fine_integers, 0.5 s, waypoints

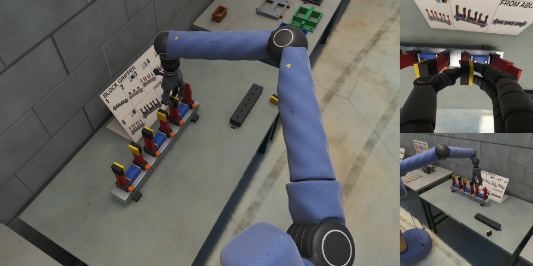R 889 -458 237, 3 -1 -100, 25 -97 2, 19, tips 0 -21 176, 15 21 178, -15 21 177. Base. Camera 107 147 1379, 41 -40 -82, -70 -71 0
88938,-45842,23652,31014,3962,443,1944,0,-2092,17592,1517,2076,17824,-1517,2127,17746,0,0,0

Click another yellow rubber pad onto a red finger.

88917,-45794,23951,31015,3954,434,453,0,-811,17109,1517,872,17431,-1517,1026,17356,2,-2,2
